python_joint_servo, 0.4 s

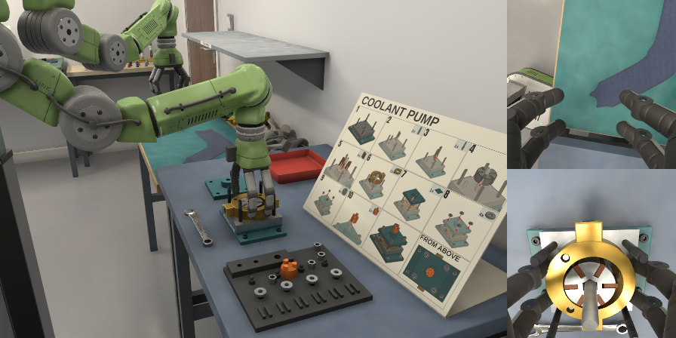R joints -20 -4 41 63 136 125 -126, 481 -55 54, 0 -1 -100, 21 -98 1, 77, tips 19 -47 146, 18 46 147, -18 45 146, -18 -47 146. L joints 59 -12 68 57 121 147 -96, 296 560 170, 0 0 -100, 92 39 0, 55, tips 19 35 146, 18 -36 146, -18 -35 147, -18 35 146. Torso joints 843. Base. Camera 369 -899 481, 13 92 -38, 99 -14 -1
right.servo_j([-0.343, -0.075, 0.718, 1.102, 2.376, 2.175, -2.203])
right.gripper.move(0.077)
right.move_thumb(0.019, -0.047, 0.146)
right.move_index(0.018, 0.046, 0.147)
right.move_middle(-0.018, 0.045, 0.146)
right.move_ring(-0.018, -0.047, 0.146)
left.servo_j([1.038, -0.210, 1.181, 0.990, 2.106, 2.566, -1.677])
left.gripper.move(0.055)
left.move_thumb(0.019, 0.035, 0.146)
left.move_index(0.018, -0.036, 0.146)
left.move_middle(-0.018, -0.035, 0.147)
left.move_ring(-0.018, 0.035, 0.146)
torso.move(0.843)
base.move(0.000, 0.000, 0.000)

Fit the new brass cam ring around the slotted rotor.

right.servo_j([-0.344, -0.073, 0.718, 1.100, 2.374, 2.176, -2.203])
right.gripper.move(0.097)
right.move_thumb(0.018, -0.059, 0.146)
right.move_index(0.018, 0.060, 0.147)
right.move_middle(-0.018, 0.060, 0.146)
right.move_ring(-0.018, -0.061, 0.146)
left.servo_j([1.037, -0.209, 1.179, 0.990, 2.107, 2.565, -1.676])
